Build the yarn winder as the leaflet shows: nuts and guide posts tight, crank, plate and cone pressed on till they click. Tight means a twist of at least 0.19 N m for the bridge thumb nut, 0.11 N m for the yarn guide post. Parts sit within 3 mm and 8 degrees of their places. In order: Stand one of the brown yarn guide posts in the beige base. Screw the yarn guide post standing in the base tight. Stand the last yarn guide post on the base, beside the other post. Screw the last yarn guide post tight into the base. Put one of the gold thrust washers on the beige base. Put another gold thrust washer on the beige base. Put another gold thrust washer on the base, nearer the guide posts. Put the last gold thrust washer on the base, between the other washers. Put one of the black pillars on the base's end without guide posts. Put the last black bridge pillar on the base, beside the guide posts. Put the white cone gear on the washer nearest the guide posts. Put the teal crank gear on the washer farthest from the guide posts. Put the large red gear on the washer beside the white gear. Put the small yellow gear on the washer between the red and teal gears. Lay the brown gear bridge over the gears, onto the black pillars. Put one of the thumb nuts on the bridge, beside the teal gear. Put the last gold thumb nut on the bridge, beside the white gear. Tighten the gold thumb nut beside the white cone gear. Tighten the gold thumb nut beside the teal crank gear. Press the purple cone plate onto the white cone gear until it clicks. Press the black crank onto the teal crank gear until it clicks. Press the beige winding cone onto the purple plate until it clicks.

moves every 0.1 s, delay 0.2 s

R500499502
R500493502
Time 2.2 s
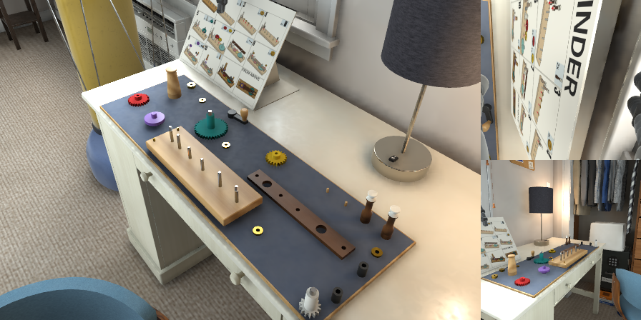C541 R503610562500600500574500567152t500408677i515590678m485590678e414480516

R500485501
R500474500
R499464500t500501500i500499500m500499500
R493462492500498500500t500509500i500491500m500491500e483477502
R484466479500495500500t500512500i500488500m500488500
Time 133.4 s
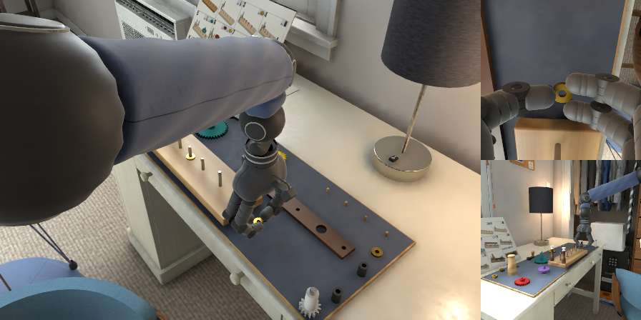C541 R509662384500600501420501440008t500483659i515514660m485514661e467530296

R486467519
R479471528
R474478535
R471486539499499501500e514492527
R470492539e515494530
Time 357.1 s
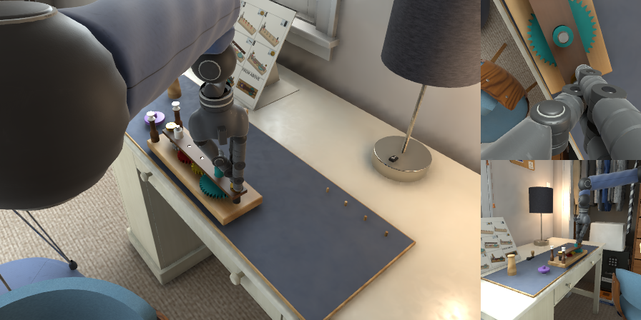C541 R491642399502600500598498520000t500523676i515526692m485527692e468529298

R501495498500491502500e499484502
R501494496500481501500e498477502
R501494494500469501500e497483500
R503496492499461500500e497492497
R505499492500458500500e497498496
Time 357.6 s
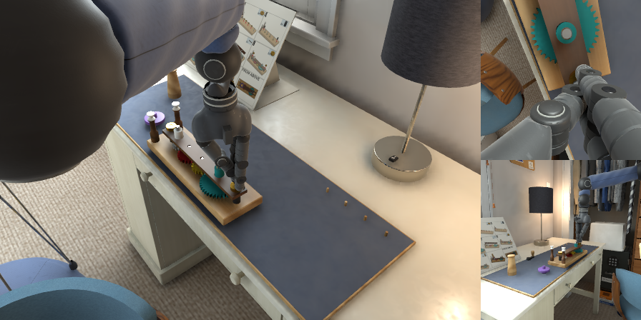C541 R492641398500600500592500540000t500523676i515526692m485527692e467521298

R506499494500457500500e498500497
R507499495500457500500e498499497
R507499496500457500500e499498500
R508498498500457500500e500496501
R508498500500457499500
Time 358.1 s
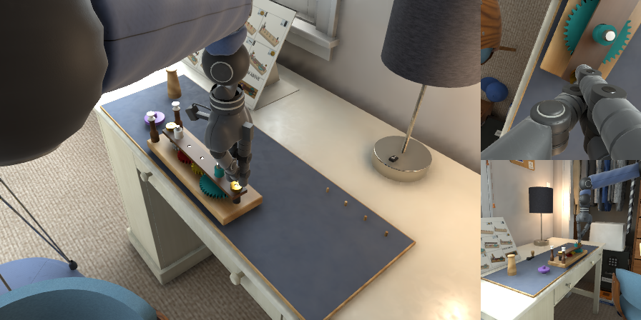C541 R496641394500600500536500593000t500523676i515526692m485527692e466519297

R508499501500457499500
R508499502500457500500e503497506
R508498504499457500500e504499506
R507498506500457499500
R506499507500457499500
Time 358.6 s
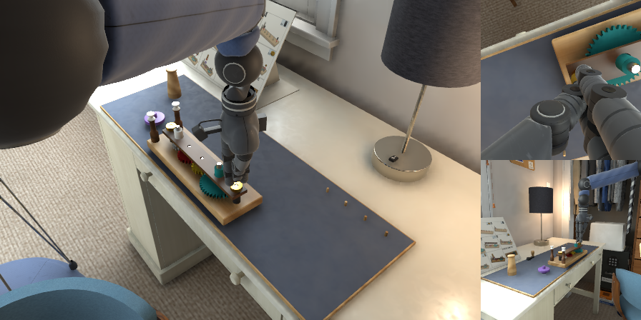C541 R501641394500600500458500591000t500523676i515526692m485527692e467517300

R504499508500457499500
R503499509500456500500e505494511
R502498509500456500500e504492510
R501497510500457499500e504494510
R499498510500457499500e504495510
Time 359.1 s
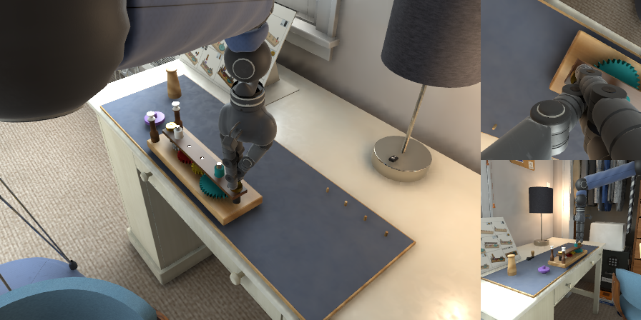C541 R504641398500600500405500532000t500523676i515526692m485527692e469514305

R498499510500457500500e504494510
R496499509500457500500e503495509
R495499509500457500500e502494506
R494498509500457500500e502494506
R492498507500457500500e502506501
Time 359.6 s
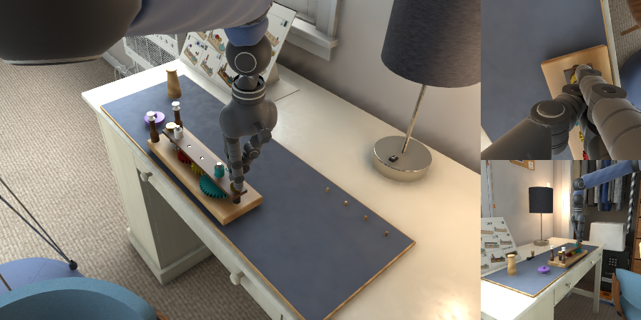C541 R504641402500600500408500461000t500523676i515526692m485527692e471511309

R490499506500457500500e502512498
R490499504500457500500e501505499
R490499504500457500500e500497500
R489500503500458500500e500498501
R490501501500460500500e499496500
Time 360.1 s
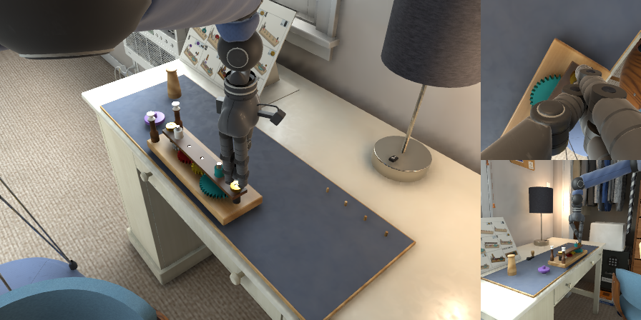C541 R500641406500600500465500406000t500523676i515526692m485527692e472511311

R493503501500475500500e500496502
R498505502500494500500e502497506
R503505503500517500500e503503504
R508507502501535500500e503511502
R510507500501544500500e501512495
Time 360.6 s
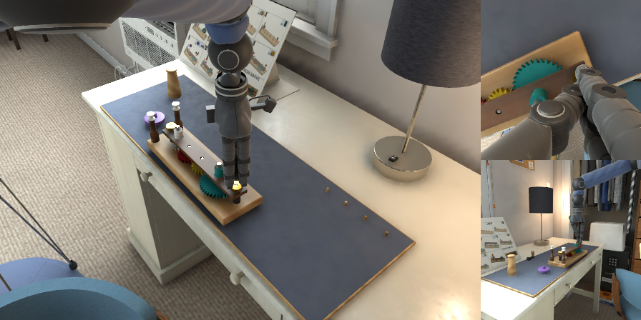C541 R497642407500600499514499401000t500523676i515526692m485528692e472508314

R510507498501546500500
R509506496502545499500
R508506494502545498500
R507506492502546498500e496514485
R506506492502546498500e496512486
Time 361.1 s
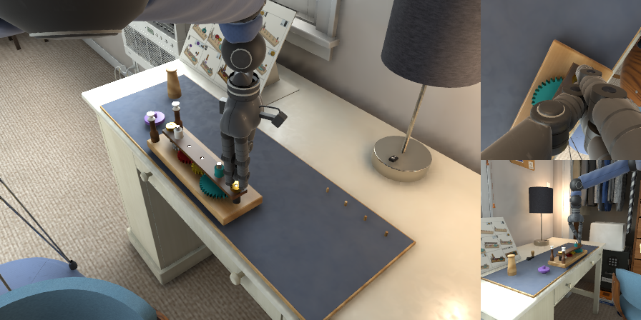C541 R502642406498600498446498416000t500523675i515527692m485529692e473511314

R504506491501545498500e495512483
R502506490501546498500e495514484
R500506489501546497500e494514483
R499506489500546497500e494512483
R497506490500546497500t500520486e494513484
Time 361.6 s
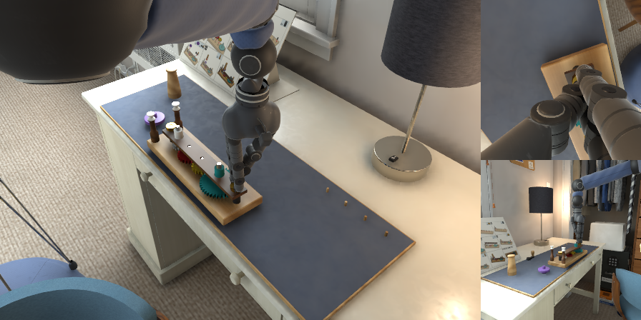C541 R505642401498600500402498483000t500523675i515527692m485528692e471515308

R495506490499546498500t500520487e495513486
R493506491499546498500t500521486e495511487
R492506492499546498500t500520487e495510488
R491506493498546498500e497510492
R490506494498546499500t500519487e498509495
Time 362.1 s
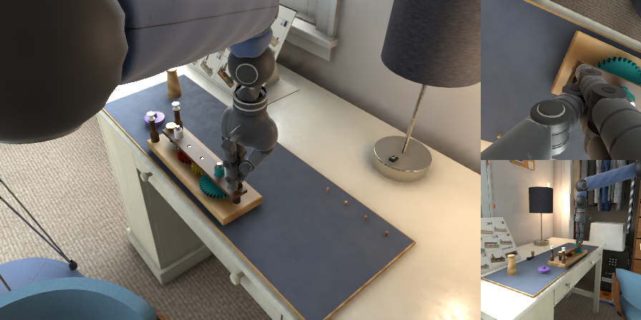C541 R503642396498600501421498561000t500523675i515526692m485528692e468520301

R489506496498546499500t500520487e498508495
R488506497498546499500e499509497
R488507499497546500500t500521486e501507499
R489507501498543500500t500520487
R493507501498527500500
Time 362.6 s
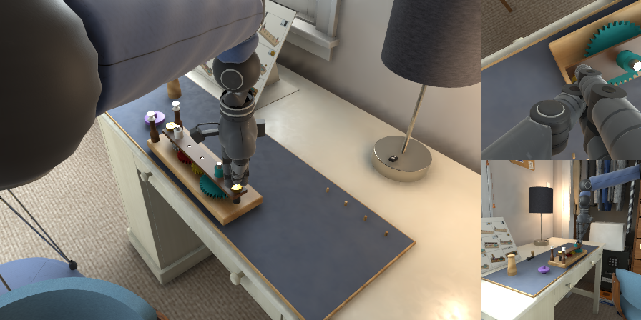C541 R498642393500600502491498600000t500523676i515526691m485527692e465523295

R497507500497511501500
hold
hold
R499503500
R500498501
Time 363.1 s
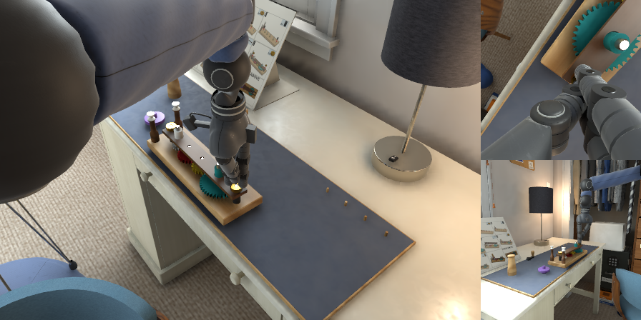C541 R495642394501600502531498595000t500523676i515526691m485527692e465524294

R500492502
R499485501e501491503
R498475501e498479501
R498470501e496475499
R498479501
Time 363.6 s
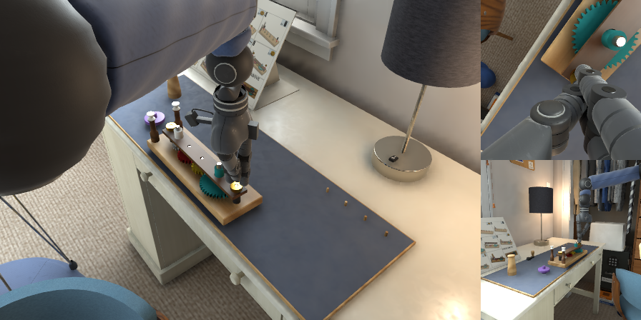C541 R496639394500600500531500595000t500523676i515526691m485527692e465519296

hold
hold
R500499500
hold
hold
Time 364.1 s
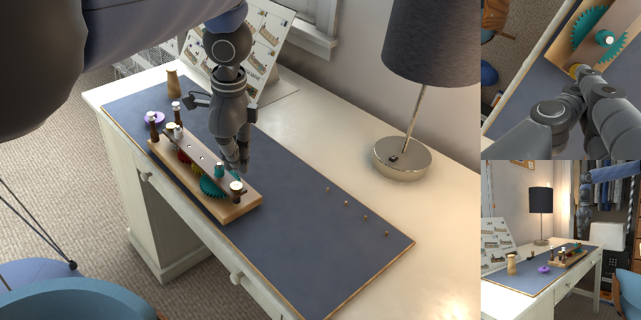C541 R496632394500600499532500595000t500523676i515526691m485527692e465516296

hold
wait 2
Rt500514491i500494499m500493499
Rt500484507i500510500m500513500
Rt500443514i500533497m500539496
Rt500404507i500556491m500558489
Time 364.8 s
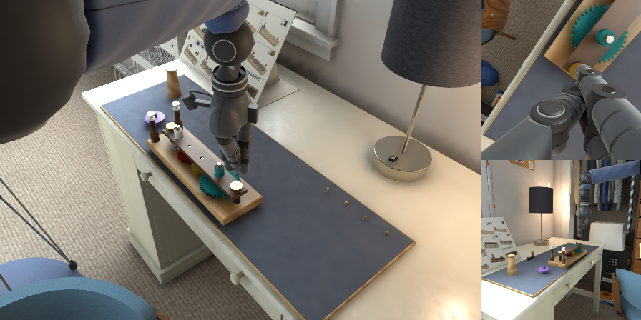C541 R496632394500600499532501595000t500523676i515526691m485527692e465515296

Rt500401496i500563486m500554487
Ri500540488
Rt500471490i500520492m500517493
Rt500489495i500506496
Rm500504498
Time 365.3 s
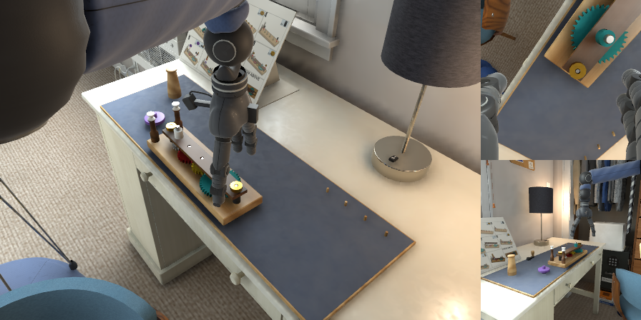C541 R496632394500600499532501595142t500419681i515584682m485583682e465516296

R499501504500498500500t500507499i500493499m500493499
R501507509500493500500t500512500i500489500m500489500
R503515513500488499500t500512500i500489500m500489500
R504523514500483499500t500510500i500489500m500490500
R503524510500485500500i500489499m500490499
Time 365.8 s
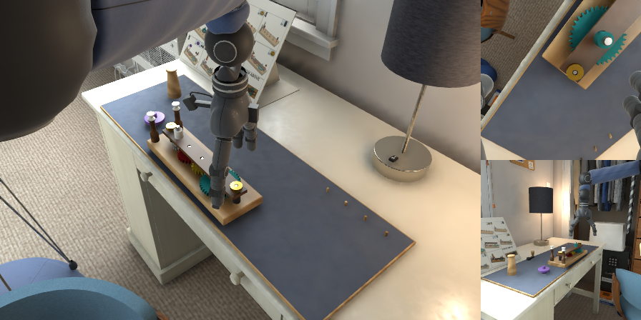C541 R496633396500600499527501596144t500416677i515582679m485583679e466516298

R500520505501492500500t500505499i500489499m500490499e505509507
R499511502501497499500t500505500i500489500m500490500e501504500
Rt500507500i500488500m500488500
R498499500t500508500i500487500m500488500
Rt500509500i500488500m500489500
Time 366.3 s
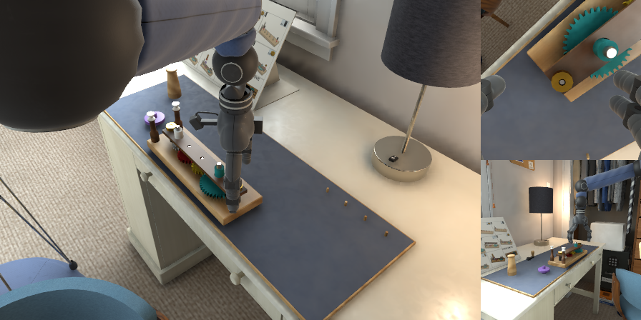C541 R498645400500600500508500600116t500428677i515565678m485567678e470519304

Rt500509500i500488498m500488500
Rt500509500i500488493m500488496
Rt500509500i500488488m500488491
Rt500509500i500487485m500487484
Rt500509499i500489489m500488486
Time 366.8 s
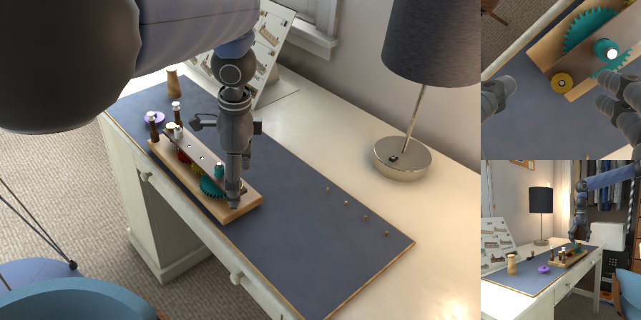C541 R498645400501600500508500600084t500441677i515546675m485548677e470519303

R498504501t500511492i500490494m500489491
R497513501t500512487i500493498m500491497
R497516500t500512484m500496499
R498514500t500511489i500497500m500496500
R499509500t500509494m500498500
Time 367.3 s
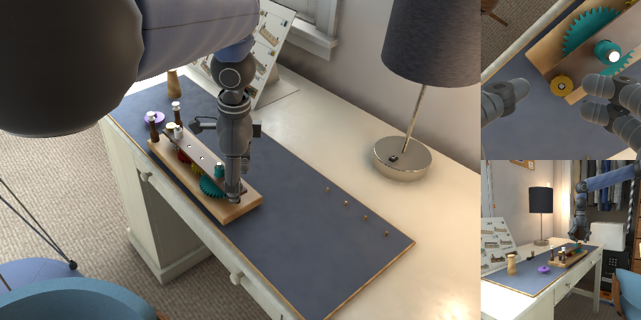C541 R497648400500600500508500600049t500458670i515528660m485529660e470521304

R499504500t500501499i500498500m500497500
R499501501i500495500m500495500
Rt500499500i500495500m500495500
Rt500507500i500495500m500495500
Rt500501500i500495500m500495500
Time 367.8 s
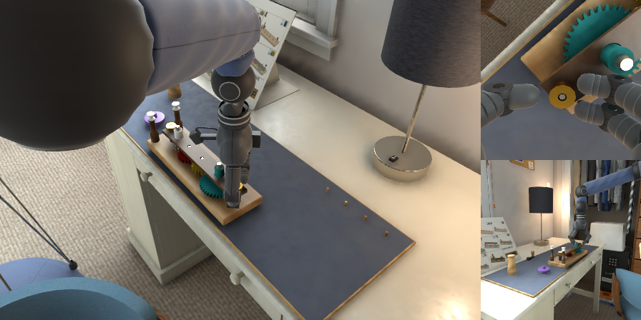C541 R497653400500600500508500600035t500467659i515524660m485524660e471523305

Rt500506500i500495500m500495500
Rt500506500i500495500m500495500
Ri500495500m500498500
Rt500506500i500499500m500500499
Rt500505500
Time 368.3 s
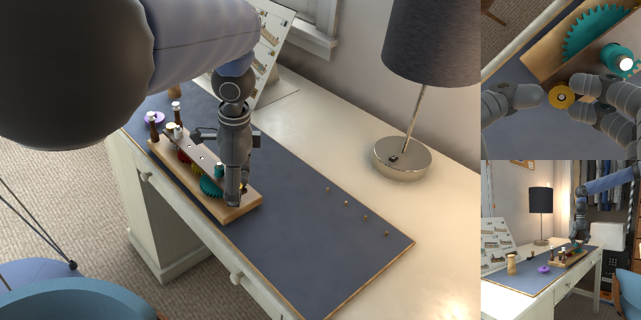C541 R498653400501600500508500600021t500473659i515517660m485517660e471523305

Rt500501499i500498499m500498499
Rt500506496i500493496m500493497
Rt500511493i500488494m500488495
Rt500514492i500486493m500487494
hold
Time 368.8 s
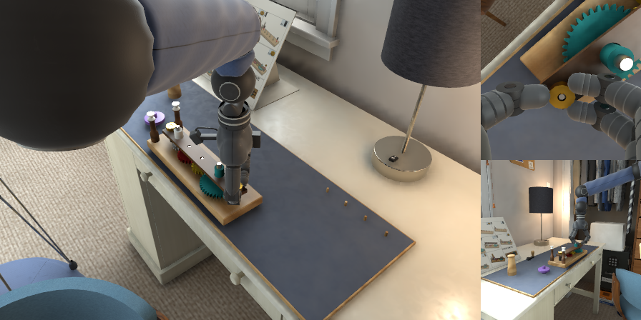C541 R497653400501600500508500600016t500478659i515515660m485517660e471523305

R498498500500508500500t500515493i500487494m500488495
R498498500500518500500
R498498500500524500500m500488494e500502500
R498498500500525500500t500514492
R498498500500518500500
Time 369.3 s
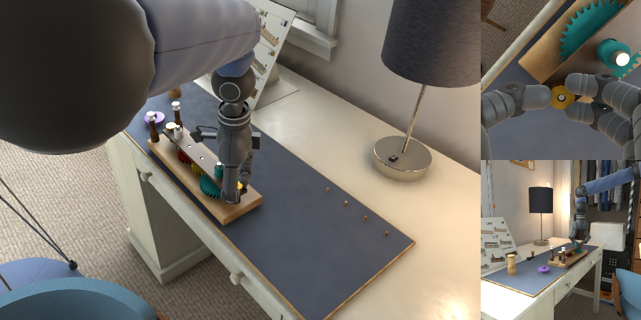C541 R497653400500600500525500597012t500480658i515513660m485515660e471524304

R498498500500508500500
hold
hold
R498498500500510500500
R498498500500519500500
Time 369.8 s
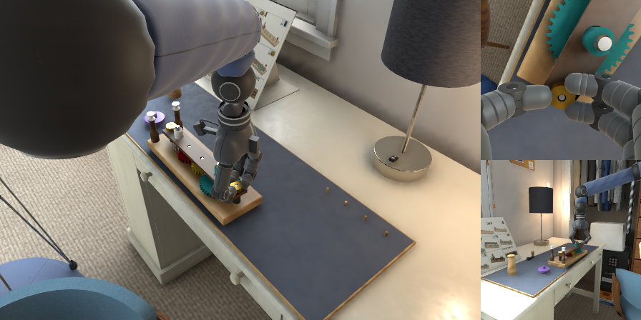C541 R497653400500600500545500590012t500480658i515513660m485515660e471525304

R498498500500523500500
R498498500500522500500e500502500
R499498500500514500500
Rt500513493m500486493
R499498500500501499500
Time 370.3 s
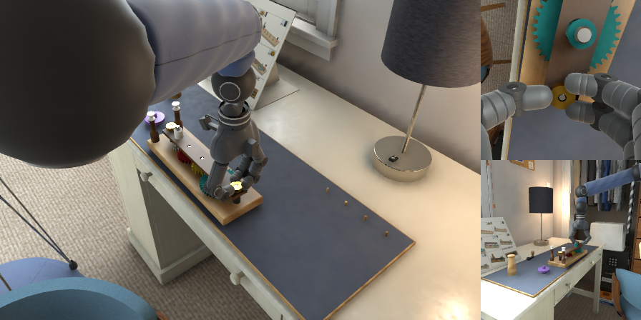C541 R497653400500600500571501571012t500480658i515513660m485516660e471525304

hold
hold
R499498500500509500500
R499498500500518500500
R499499500500522500500
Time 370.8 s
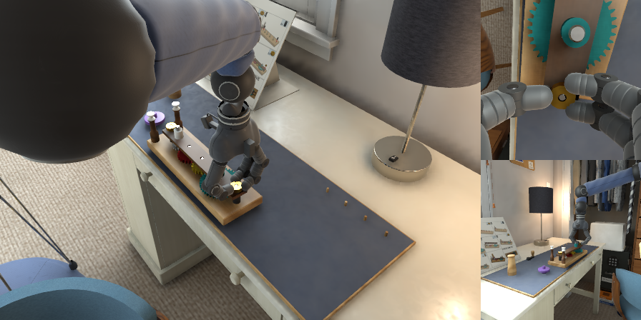C541 R497653400500600499572500569012t500480658i515513660m485516660e471525304

R499499500500520500500
R499498500500513500500
hold
hold
R498499499500509499500e499500498
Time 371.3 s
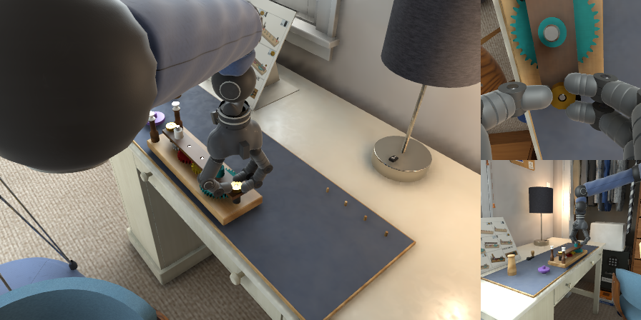C541 R497653400499600499590501545012t500480658i515512660m485516660e471527304

R498499500500516499500
R499498500500519500500
R499499499500519500500t500513494m500484492
R499499499500512499500
R499499498500505499500m500482491
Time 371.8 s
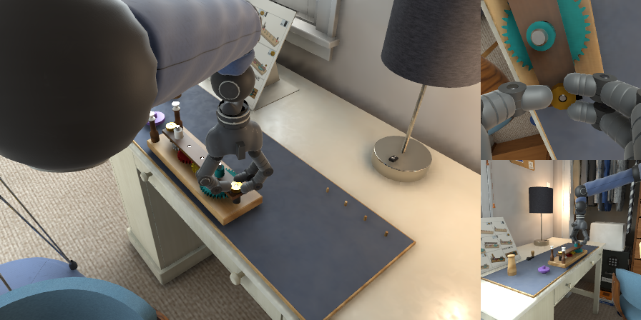C541 R497653401499600499596501527012t500480657i515511660m485518661e471527304

hold
hold
Rt500507497i500496497m500490496
Rt500500499i500499500m500499500
Rt500498500i500502500m500501500
Rt500497500i500503500m500502500
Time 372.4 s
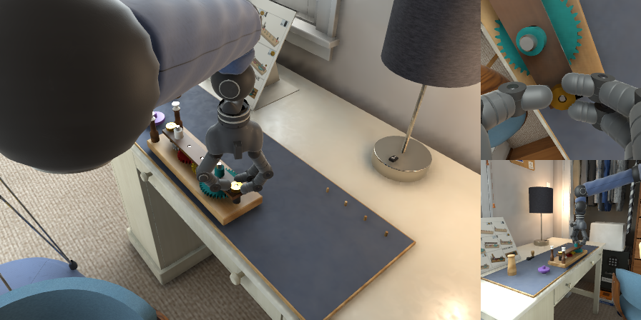C541 R497653401500600499599501517012t500480658i515510660m485518661e471528304

Rt500496500i500504499m500503499
Rt500494500i500511499m500505499
Rt500496501i500514500
R499499499501500500500t500500501i500513500m500502499
Rm500500499
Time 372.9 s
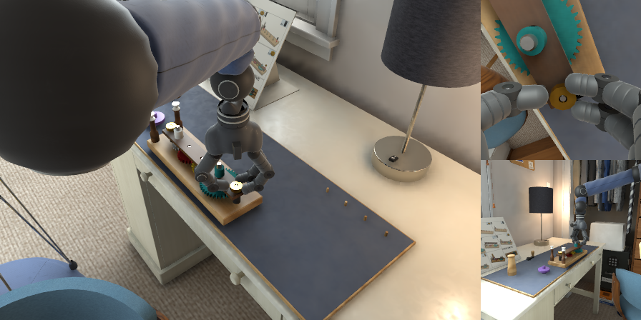C541 R497653400500600499599500517024t500474658i515518659m485524661e471528303

R499498501i500500501
Rm500499500
Ri500497500
hold
hold
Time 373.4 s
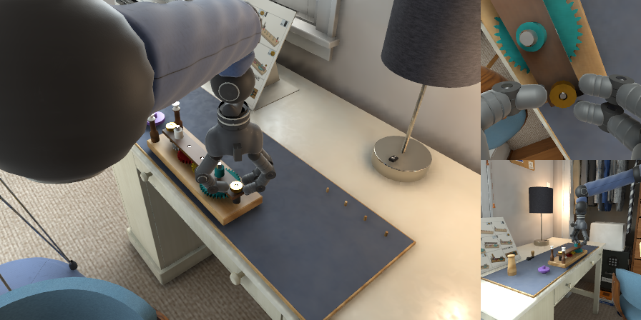C541 R497653400500600500599500517027t500475659i515525660m485524660e470528303

R499499501500484500500e501497503
R500499501500467500500
R500498500500460500500
R500498500500463500500t500503500i500496500m500496500e500496501
R499498500500477499500t500504500i500495500m500495500
Rt500504500m500495500
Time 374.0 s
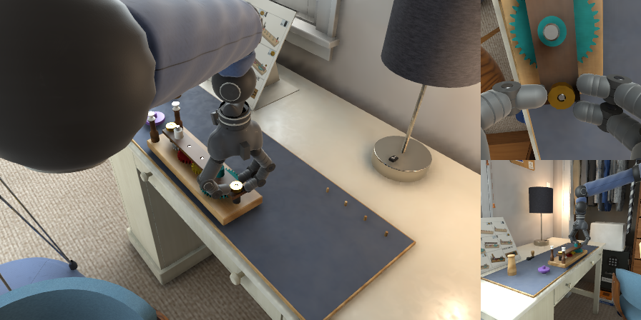C541 R498653400500600500581500559026t500475659i515524660m485524660e471526304

Rt500498500i500495500m500495500
R500498501i500495500m500495500
Ri500495500m500499500
R499498501500502500500i500495500m500501500
R498498500500514500500t500504499i500499499m500498499
